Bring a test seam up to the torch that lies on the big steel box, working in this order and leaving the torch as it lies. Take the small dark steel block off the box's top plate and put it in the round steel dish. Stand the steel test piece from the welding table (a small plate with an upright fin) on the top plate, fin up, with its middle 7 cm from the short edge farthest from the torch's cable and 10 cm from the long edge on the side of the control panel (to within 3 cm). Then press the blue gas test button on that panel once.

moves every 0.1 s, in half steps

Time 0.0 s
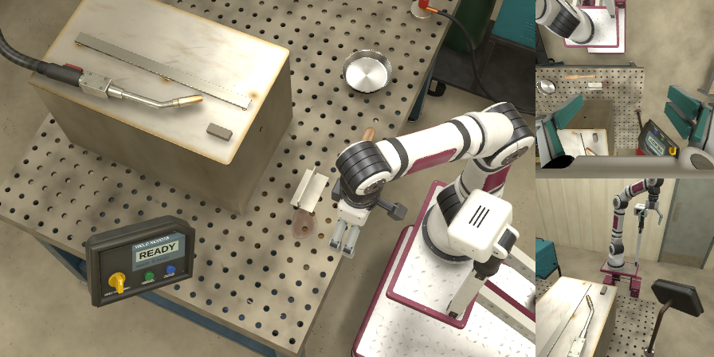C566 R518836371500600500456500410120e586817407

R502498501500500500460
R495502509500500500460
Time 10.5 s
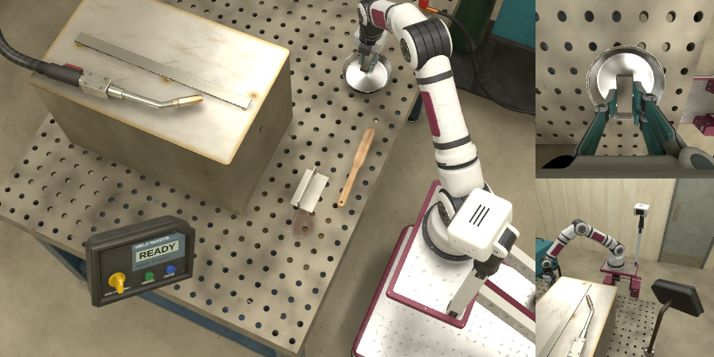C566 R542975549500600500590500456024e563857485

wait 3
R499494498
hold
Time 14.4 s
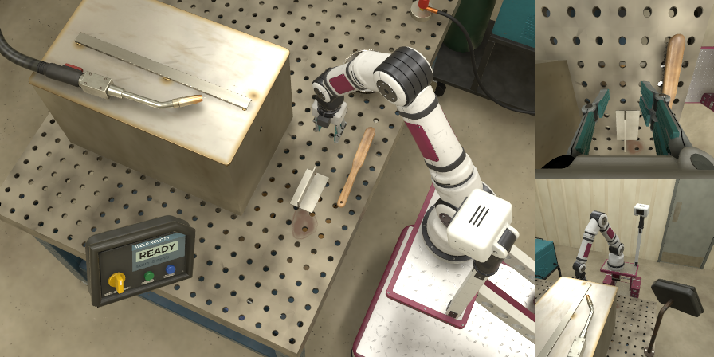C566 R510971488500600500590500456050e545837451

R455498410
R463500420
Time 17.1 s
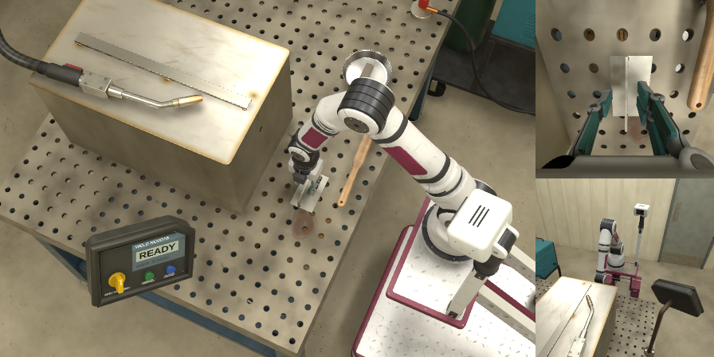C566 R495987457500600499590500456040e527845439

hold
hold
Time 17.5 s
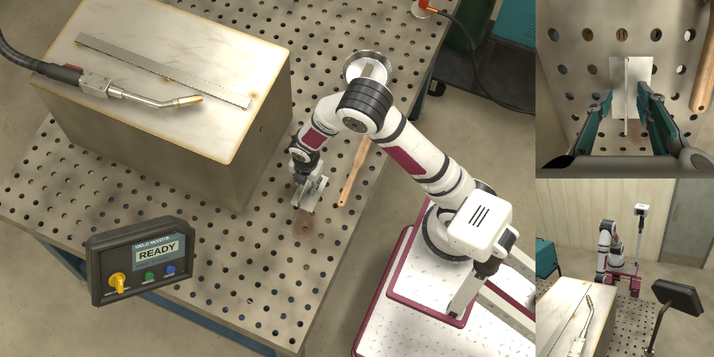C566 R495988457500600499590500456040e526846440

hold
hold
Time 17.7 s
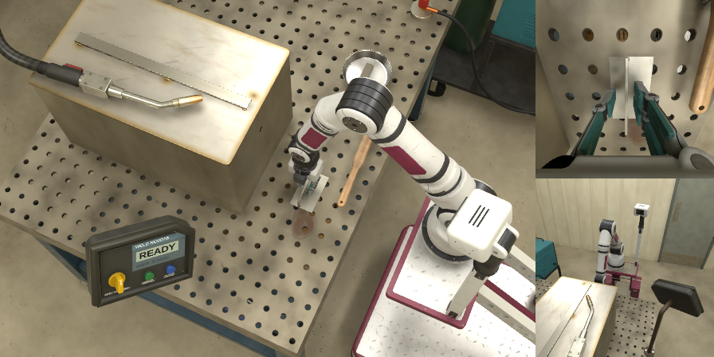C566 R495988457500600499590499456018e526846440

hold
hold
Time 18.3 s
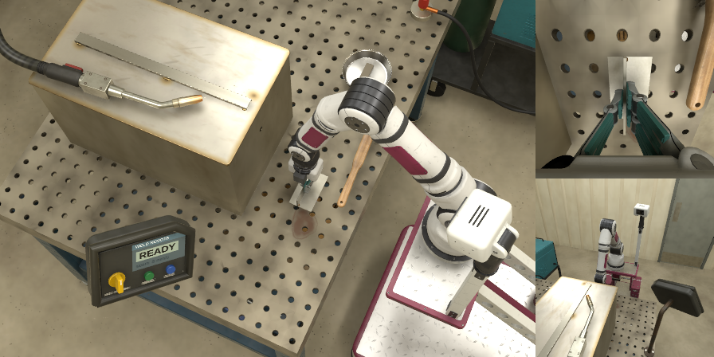C566 R494985457500600499590500456004e527844439

R499446502
R499444502
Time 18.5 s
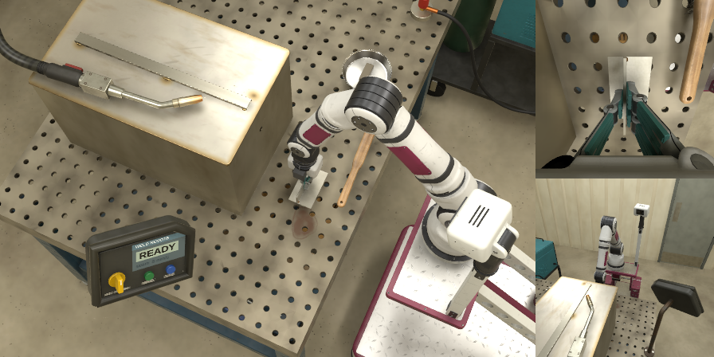C566 R494979457500600499590500456004e531841438

R502454501
R502462499
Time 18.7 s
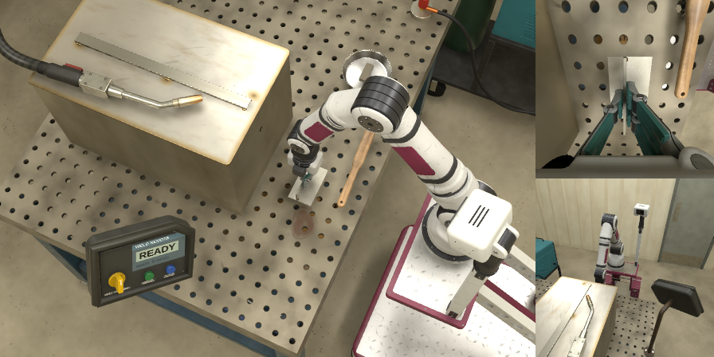C566 R494975457500600499590500456004e534838436

R501472496
R501480498
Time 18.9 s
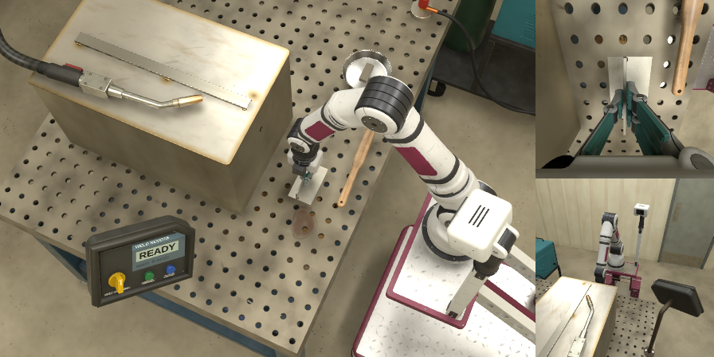C566 R494973457500600499590500456004e535837435

hold
hold
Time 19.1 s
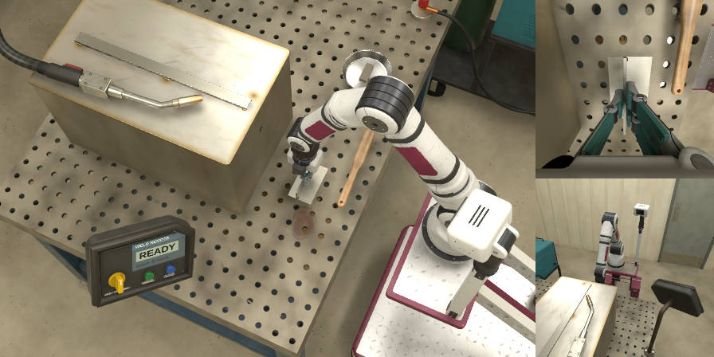C566 R494973457500600499590500456004e536836435

hold
R499476496
R498454493500502500500e521480477
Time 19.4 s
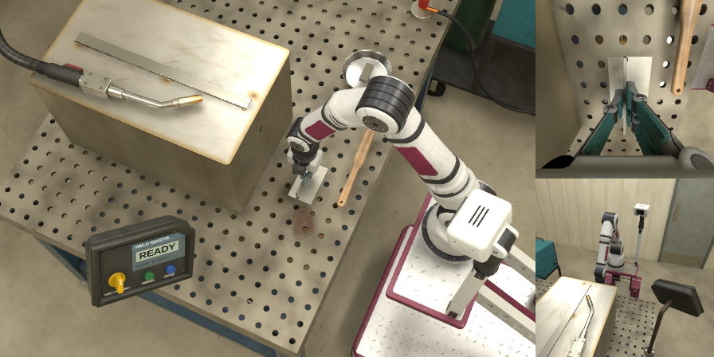C566 R494971457500600499590499456004e537836434

R498430493500510500500e535470466
R497414495500520500500
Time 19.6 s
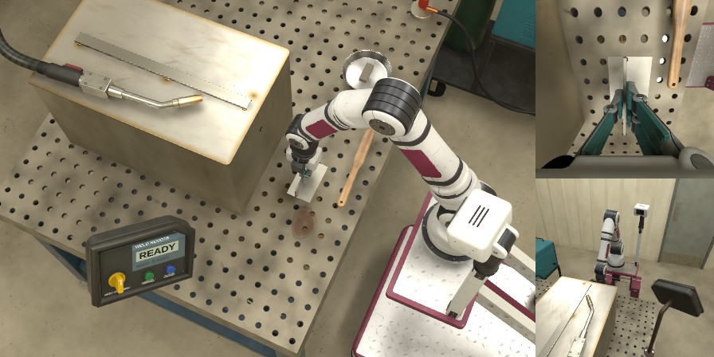C566 R494965456500600499588499453004e540833431

R494408492500528500500
R491410489500534500500
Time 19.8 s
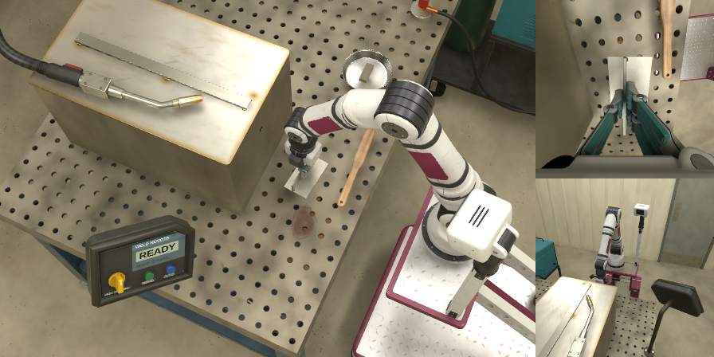C566 R493955455500600499583500444004e546829427

R493414490500534500500
R494414492500534500500
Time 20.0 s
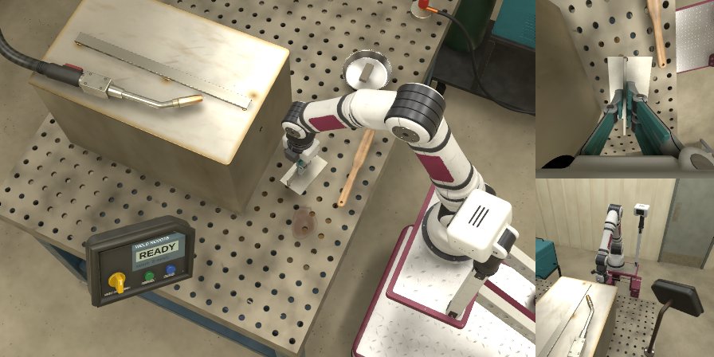C566 R492946454500600499575500434004e550826424

R497412495500536500500
R499412498500536500500
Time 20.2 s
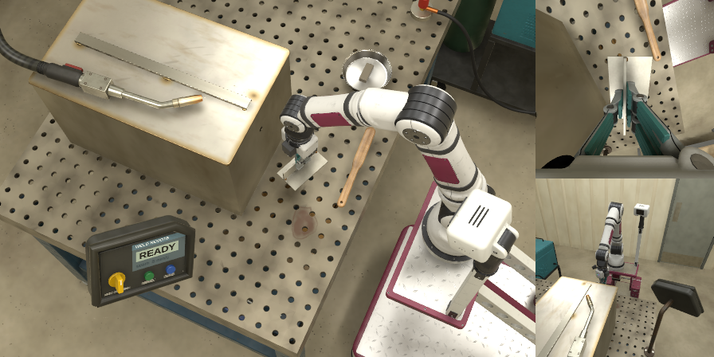C566 R491937453500600500565500424004e555824421

R499414496500536500500
R498418493500536500500
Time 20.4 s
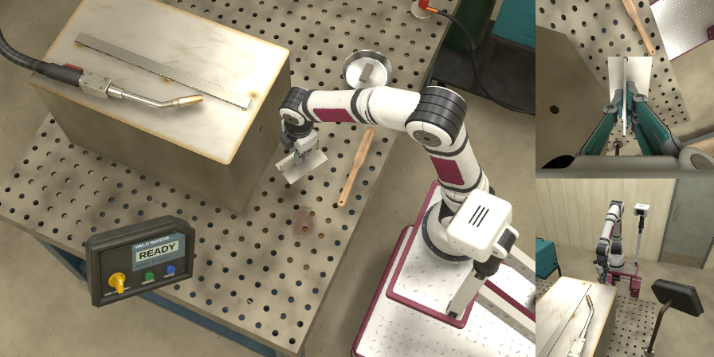C566 R491927453500600500553500415004e559822419

R498418491500534500500
R496412491500534500500
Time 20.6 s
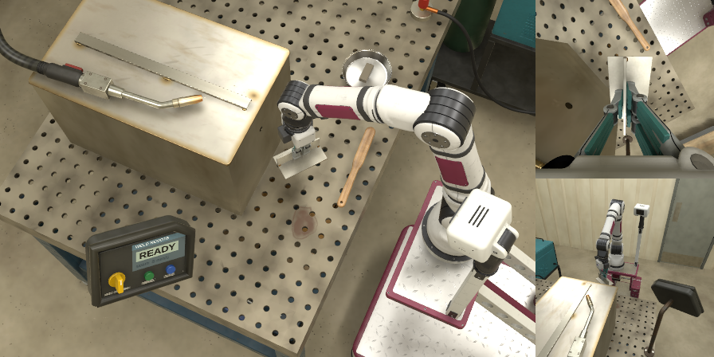C566 R491919452500600500542500409004e563821418

R494412492500534500500
R490412493500536500500
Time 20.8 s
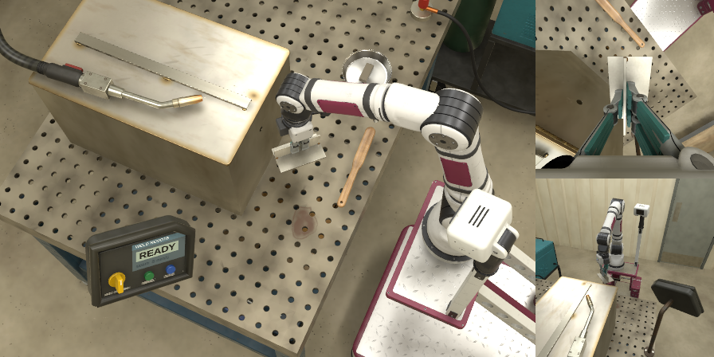C566 R490910451500600500530500404004e566820417

R485416496500536500500
R479422500500534500500
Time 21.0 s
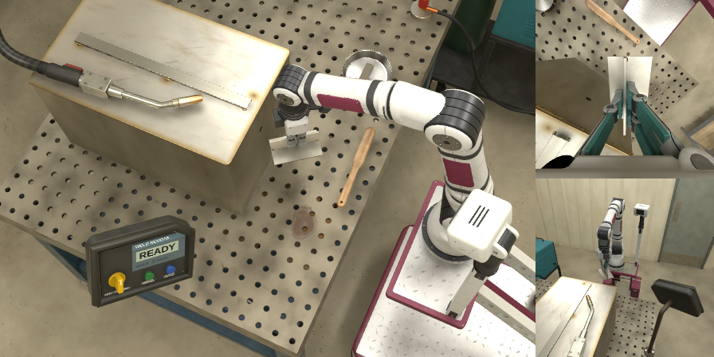C566 R488901450500600500516500401004e566820416

R463430504500534500500
R450436508499536502500
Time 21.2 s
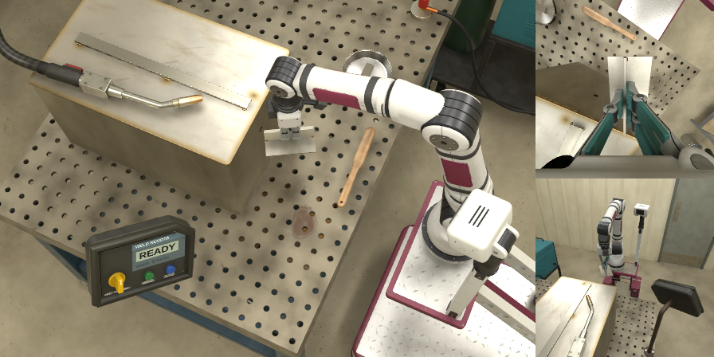C566 R484893451500600500502500400004e564820416

R439456518499536502500
R433470524500536500500
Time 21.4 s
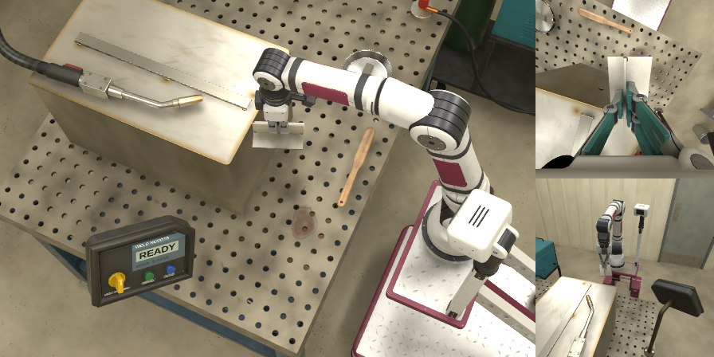C566 R478888452500600500489500401004e558822418

R427484529500534500500
R425490528501534502500
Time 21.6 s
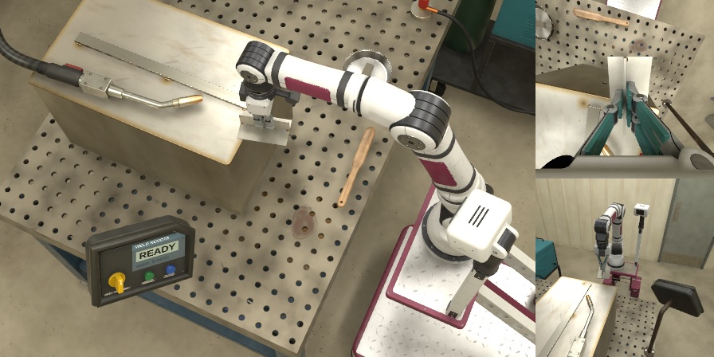C566 R469887455500600500475500403004e549826420

R416492530501532502500
R413494529500526500500
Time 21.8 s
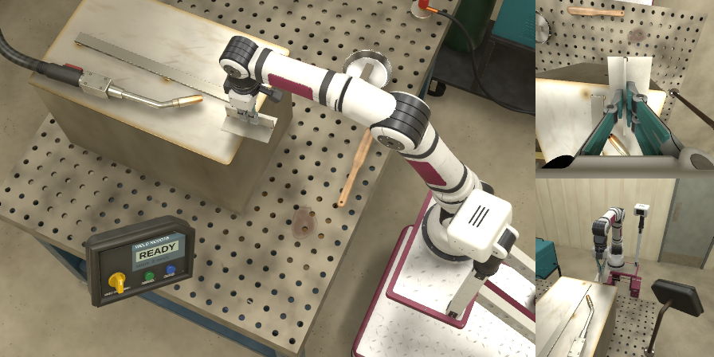C566 R460886459500600500463500407004e539831423

R423508528500516500500
R439520524
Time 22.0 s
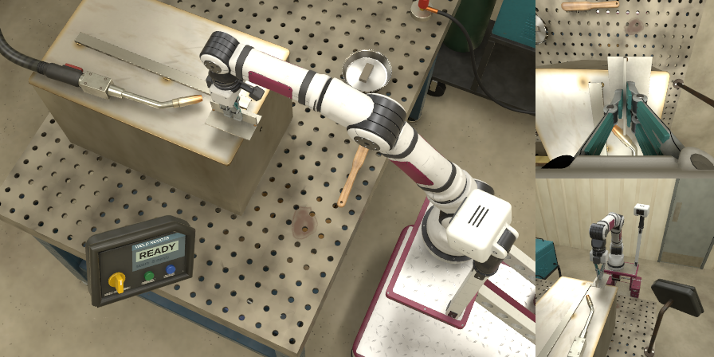C566 R451887462501600500457500410004e529839426

R464530517501502502500
R485534510
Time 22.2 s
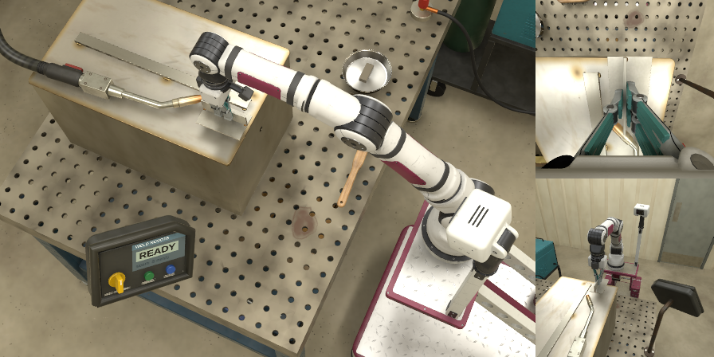C566 R446891464501600500456500410004e525843428

R494528505e498502493
R495522503e494504492
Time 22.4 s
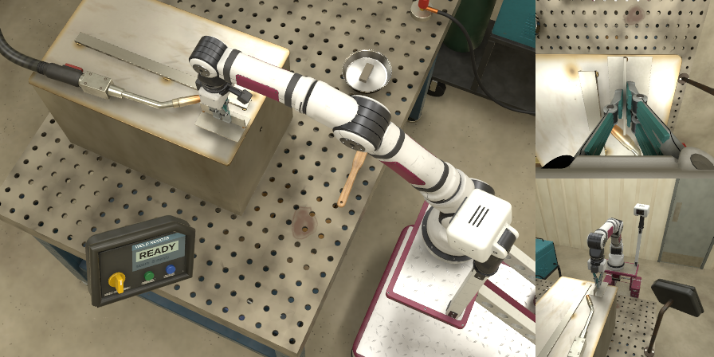C566 R445895465500600500456500410004e524843428

R498516501
R502512501
